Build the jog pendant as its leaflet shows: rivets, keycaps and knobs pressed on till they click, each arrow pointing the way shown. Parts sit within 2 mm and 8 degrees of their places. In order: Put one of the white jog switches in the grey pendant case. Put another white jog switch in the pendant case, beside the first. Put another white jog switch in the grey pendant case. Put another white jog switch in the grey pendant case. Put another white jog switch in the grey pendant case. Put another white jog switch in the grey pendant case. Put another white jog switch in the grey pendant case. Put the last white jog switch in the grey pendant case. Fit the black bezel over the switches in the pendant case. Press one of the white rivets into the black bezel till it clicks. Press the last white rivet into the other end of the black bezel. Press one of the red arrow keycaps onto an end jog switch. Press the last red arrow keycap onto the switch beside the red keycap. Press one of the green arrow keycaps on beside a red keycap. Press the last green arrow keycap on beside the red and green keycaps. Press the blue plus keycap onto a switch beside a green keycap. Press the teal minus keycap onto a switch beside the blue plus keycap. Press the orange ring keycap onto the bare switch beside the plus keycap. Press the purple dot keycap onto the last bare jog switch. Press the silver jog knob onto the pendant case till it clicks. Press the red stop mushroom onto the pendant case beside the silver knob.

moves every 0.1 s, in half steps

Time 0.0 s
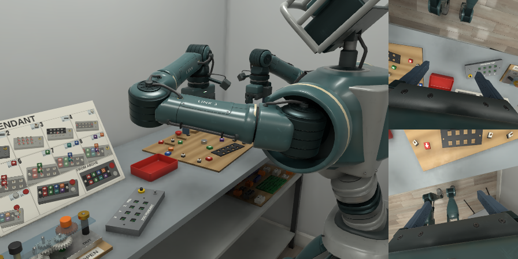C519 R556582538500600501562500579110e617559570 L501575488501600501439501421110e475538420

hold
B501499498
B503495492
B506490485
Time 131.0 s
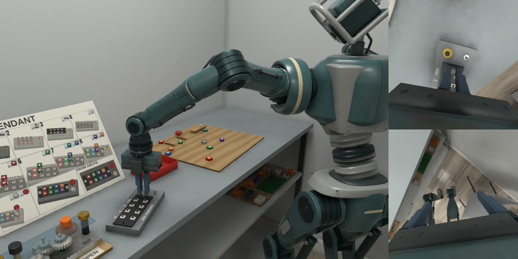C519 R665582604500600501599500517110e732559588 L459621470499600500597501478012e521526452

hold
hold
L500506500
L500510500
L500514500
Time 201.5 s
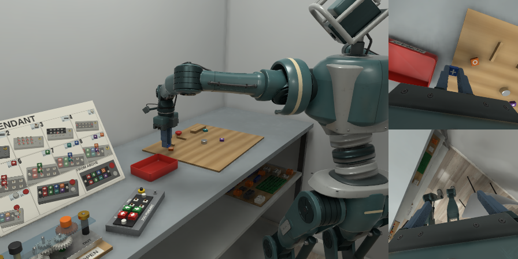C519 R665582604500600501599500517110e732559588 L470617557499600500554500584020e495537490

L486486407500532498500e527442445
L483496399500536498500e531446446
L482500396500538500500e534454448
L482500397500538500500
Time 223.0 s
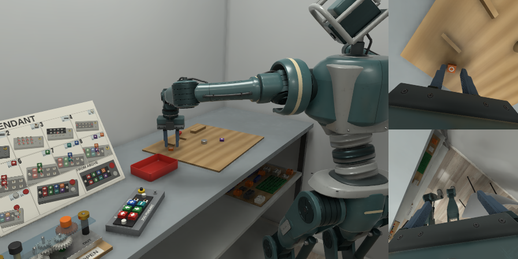C519 R665582604500600501599500517110e732559588 L474625574501600501600499495036e492552503

hold
hold
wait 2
L498502498500498502500
L496504499
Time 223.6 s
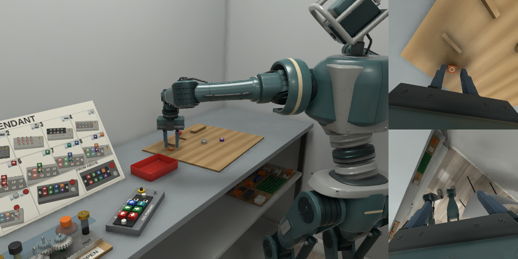C519 R665582604500600501599500517110e732559588 L474625574500600501600500496036e492552503

L496510499
L498514498
L498514500
L500508500
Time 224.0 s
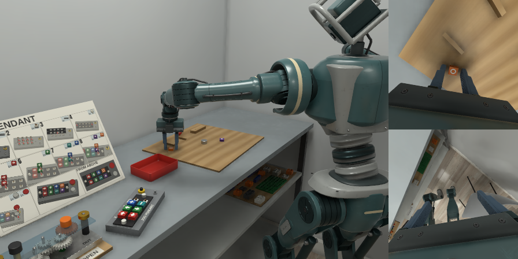C519 R665582604500600501599500517110e732559588 L473628574500600501600500496036e492553504

L500504500
hold
L500500500498498500465
hold
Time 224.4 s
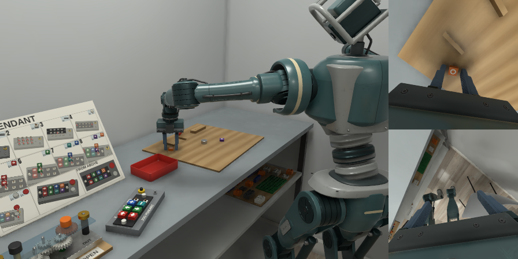C519 R665582604500600501599500517110e732559588 L473628574500600500600500497032e492553504

hold
hold
hold
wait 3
L500490500
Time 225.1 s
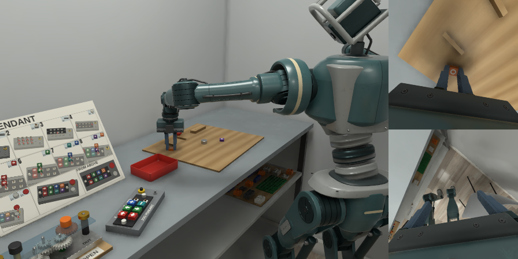C519 R665582604500600501599500517110e732559588 L473628574500600500600500497020e492553504

L500476498
L496452490
L496438478500502500500
L491448449500504500500
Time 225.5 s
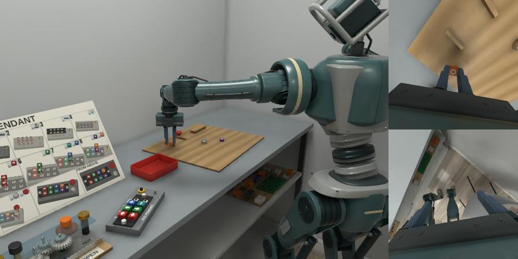C519 R665582604500600501599500517110e732559588 L473621573500600501600500497020e493550501

L487472421500504500500
L483490401500506500500e518444426
L482498396500506498500e524444429
L482500394500506498500e529446432
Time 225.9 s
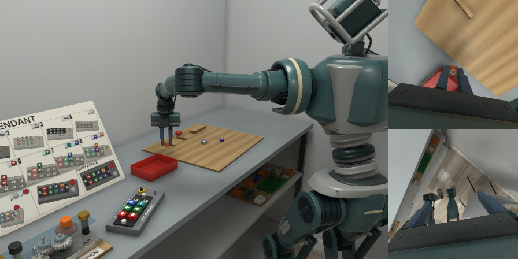C519 R665582604500600501599500517110e732559588 L470615553499600501600501492020e496538486

L482500394500506500500e532450438
L482500394500506500500e535456441
L482500394500506500500e536464447
L482500394498506500500e536470451
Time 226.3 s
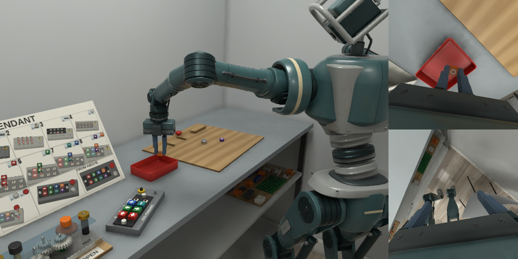C519 R665582604500600501599500517110e732559588 L466616533499600501599501488020e504528473

L482500394500506500500e537474453
L480500394500506498500e535482455
L480500394500506498500e534486460
L480500394498506500500e534494460
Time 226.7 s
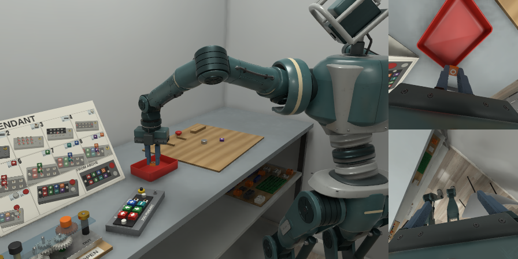C519 R665582604500600501599500517110e732559588 L462616508500600501599500483020e511524464

L481500392498506500500
L482500394500506500500
L480500396500506500500
L480500396500506500500
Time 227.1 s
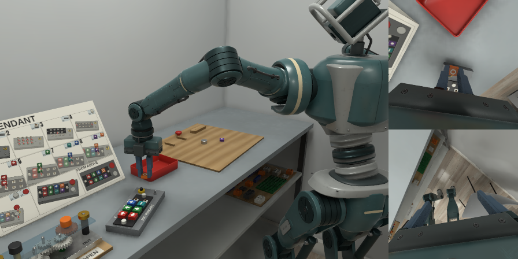C519 R665582604500600501599500517110e732559588 L458615484499600501598501479020e517524456

L481500400498506500500e522520472
L484504416e516522477
L489510437500504500500e508518486
L494516466
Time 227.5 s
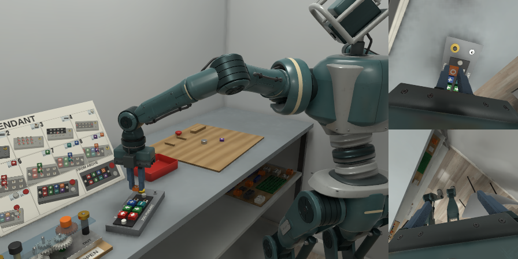C519 R665582604500600501599500517110e732559588 L455616468499600500597501476020e521528452

L496520489
L498516500
L500510500
hold
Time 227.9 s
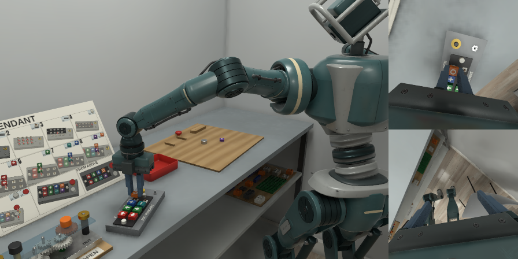C519 R665582604500600501599500517110e732559588 L454620465499600500597501475020e520530452

hold
hold
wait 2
L500504500
L500508500498500500500
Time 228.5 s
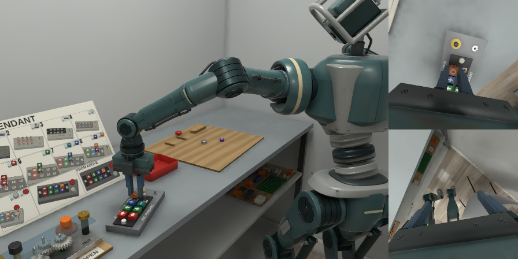C519 R665582604500600501599500517110e732559588 L454620465499600500597501475020e520530452

L500510500
L500508500
L500510500
L500514500
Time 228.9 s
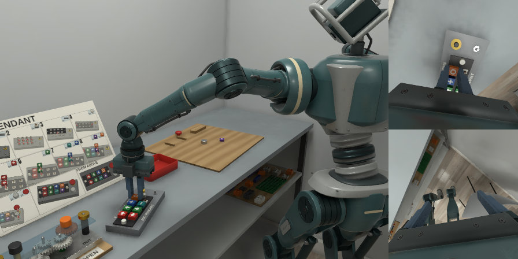C519 R665582604500600501599500517110e732559588 L454623465499600499597501475020e519531452

hold
hold
hold
L500504500500500500514
L500502500500500500507
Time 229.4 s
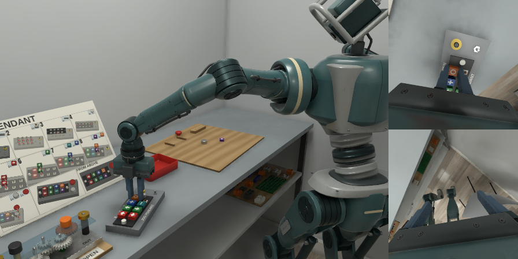C519 R665582604500600501599500517110e732559588 L454623465499600499597501475026e519531452

hold
L500498500
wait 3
L500500500
hold
hold
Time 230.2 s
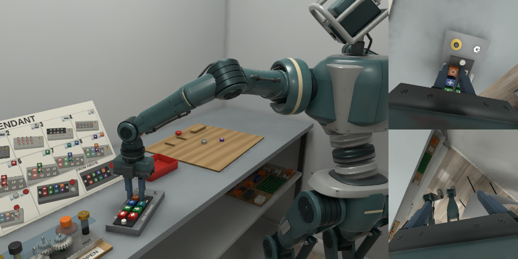C519 R665582604500600501599500517110e732559588 L454623465499600499597501475027e519531452

L500490500
L500480502
L503472506
L509470515502500500508
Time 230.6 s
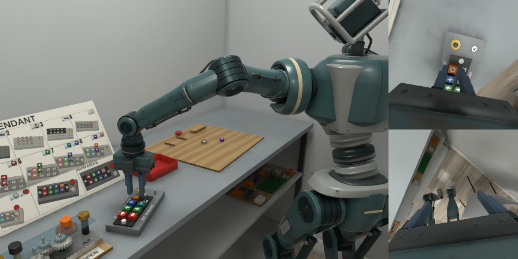C519 R665582604500600501599500517110e732559588 L455618466499600499597501475027e520529452

L521480537502498500500
L535492561
L546500581500498500500e503474508
L552500589500496500500e498476513
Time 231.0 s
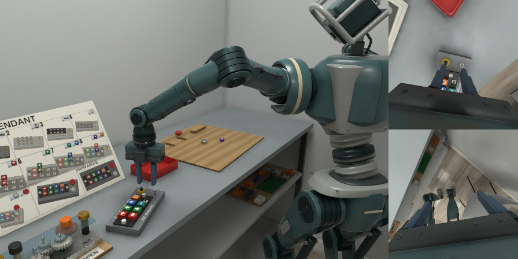C519 R665582604500600501599500517110e732559588 L462617480499600500597501477035e521524453

L552500592500496500500e493476517
L552500592500496498500e488480522
L553500594e484486523
L552500592500498500500
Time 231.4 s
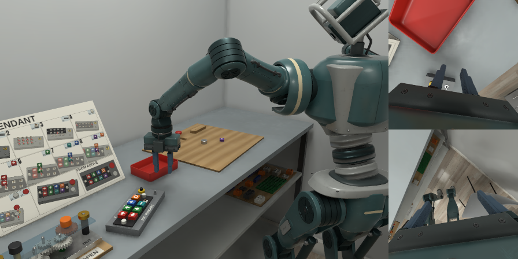C519 R665582604500600501599500517110e731559588 L473617500499600500598501479035e519519457

L552500592500496500500
L553500594
L550500593502496500500
L552500592
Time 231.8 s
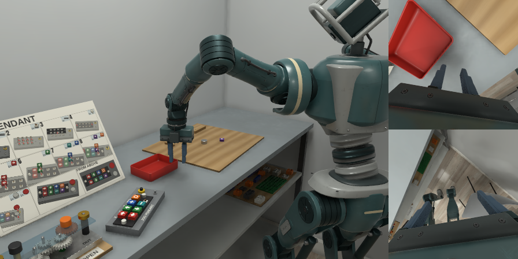C519 R665582604500600501599500517110e731559588 L484617520499600500598501482035e513518464

L552500592500496500500e462522539
L552500593e458532542
L551500595500496500500
L550500593
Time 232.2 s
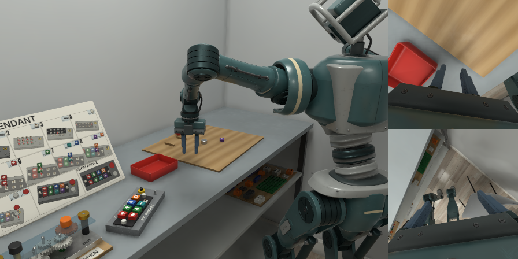C519 R665582604500600501599500517110e732559588 L495617540499600500599501484035e505524474

L552500592502498500500
L550500593502498500500
L550500593500496500500
L551500595500496500500
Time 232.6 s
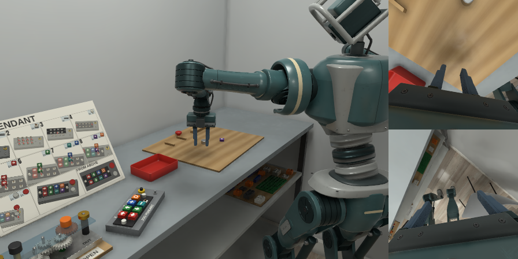C519 R665582604500600501599500517110e732559588 L507617560500600500599500486035e496536487

L550500593
L551500595502498500500
L551500595500496502500
L553500596500496502500
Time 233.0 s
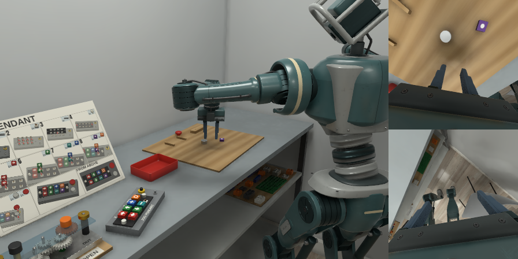C519 R665582604500600501599500517110e732559588 L517617580500600500599500489035e492555506

L553500596e516568607
L550502593502498500500e523552601
L547514583502498500500e527542589
L538528569
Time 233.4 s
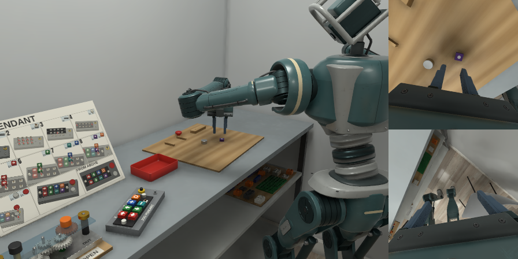C519 R665582604500600501599500517110e731559588 L528619598500600500600500490035e497567528

L523532541500498500500
L509530519
L503522506
L500514502
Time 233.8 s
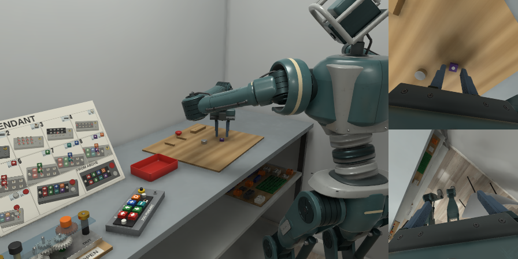C519 R665582604500600501599500517110e732559588 L530624603500600500600500491035e500571534

hold
hold
L500500498
hold
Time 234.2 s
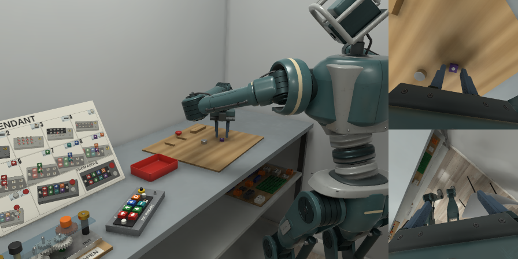C519 R665582604500600501599500517110e732559588 L530625602500600500600500491035e500571534

hold
hold
L500502500500504500500
L500504500500508500500
L500510498
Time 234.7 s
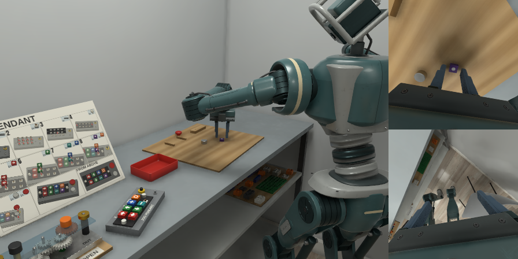C519 R665582604500600501599500517110e732559588 L530625602500600500599500488035e500571534

L502514498500504500500
L500512500
L500506502
hold
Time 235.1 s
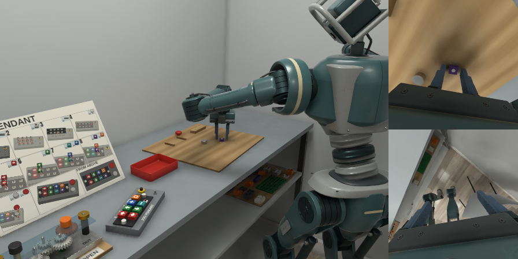C519 R665582604500600501599500517110e732559588 L530627602500600500599500487035e500572533

hold
L500500500502500500465
hold
hold
hold
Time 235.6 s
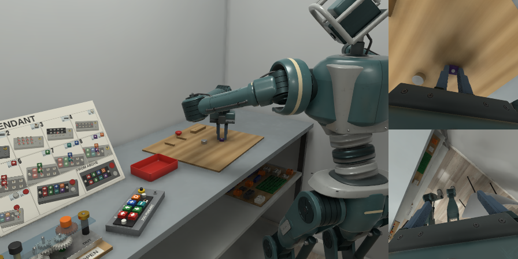C519 R665582604500600501599500517110e732559588 L530628602500600501599500487021e500572533

hold
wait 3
L500490500
L500476498
L497452492
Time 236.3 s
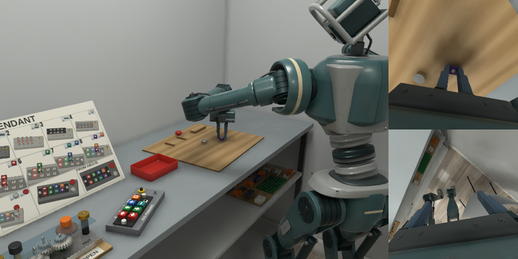C519 R665582604500600501599500517110e732559588 L530625602500600501599500487020e500571533

L491438481
L478446455
L465468429498502500500
L457488412
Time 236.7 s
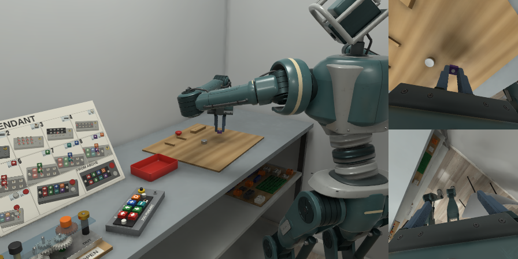C519 R665582604500600501599500517110e732559588 L526615593500600501599500486020e496565524

L454496406
L453500403498502498500
L453500403
L453500403500502500500
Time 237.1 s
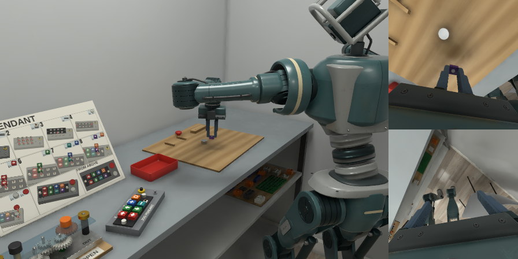C519 R665582604500600501599500517110e732559588 L516614573500600501599500485020e492551502

L453500405500502500500
L453500403
L453500403500502500500e539420418
L453502403500504500500e545430421
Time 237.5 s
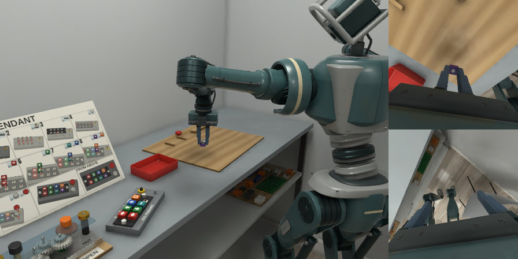C519 R665582604500600501599500517110e732559588 L506614552499600501599501483020e498531483

L453500405
L453500405498502498500
L454500406
L451500405500502500500
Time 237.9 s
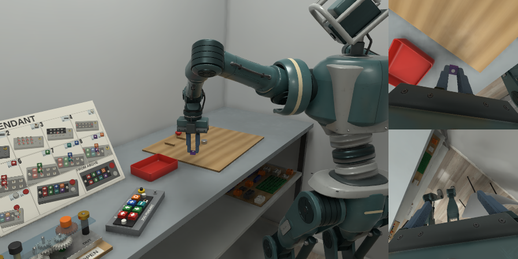C519 R665582604500600501599500517110e732559588 L496614532500600501598500481020e509520470

L451500405e548476451
L451500403500502500500e545486454
L453502405498504500500e540492459
L453500405
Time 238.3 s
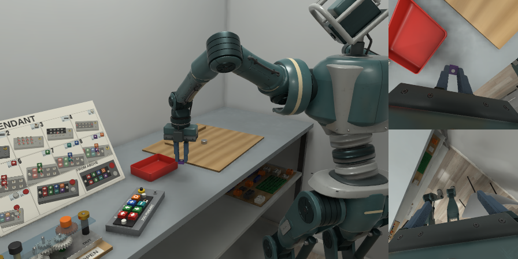C519 R665582604500600501599500517110e732559588 L485614511500600501598501479020e519516460

L451500405
L451500405500502500500
L451500405500504500500
L451500405e522520472
